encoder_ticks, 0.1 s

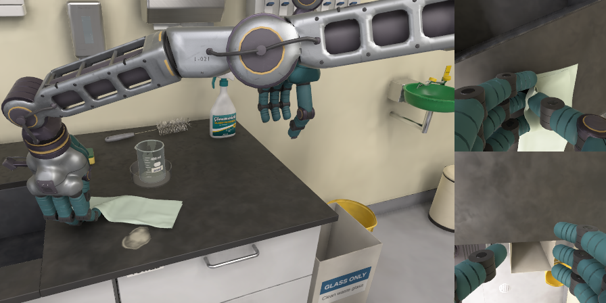R joints -60 67 -18 84 -2 40 51, 558 378 1062, 13 0 -99, 99 1 13, 70, tips 0 -51 232, 37 47 234, 0 48 235, -37 47 235. L joints 60 78 -25 15 36 70 87, 564 959 886, 31 -12 -94, 88 -34 33, 0, tips 0 12 231, 37 -2 233, 0 -16 237, -37 -1 233. Torso joints 276. Camera -264 893 1444, 82 -34 -46, -37 -93 3
1365,2815,1840,3004,2026,2507,2625,70,0,-51,232,37,47,234,0,48,235,-37,47,235,2726,2936,1767,2217,2460,2840,3041,0,0,12,231,37,-2,233,0,-16,237,-37,-1,233,276

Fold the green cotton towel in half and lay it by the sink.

1366,2816,1840,3004,2026,2507,2625,71,0,-51,232,37,48,234,0,48,234,-37,48,234,2721,2931,1738,2236,2499,2830,3025,0,0,3,227,37,-3,233,0,-3,233,-37,-2,233,277
